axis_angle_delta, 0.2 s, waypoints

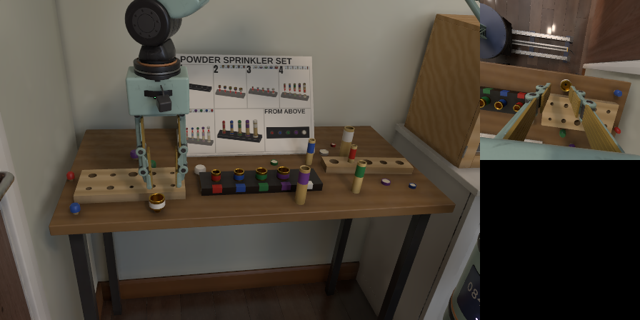R 820 -270 893, -2 0 -100, 100 0 -2, 51. Base. Camera 808 509 1368, -18 -86 -48, -98 17 6

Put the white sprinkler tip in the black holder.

position: 1.8 0.5 -1.9; rotation: 0.10 -0.81 0.58 1.3
base: -0.1 0.0 0.0
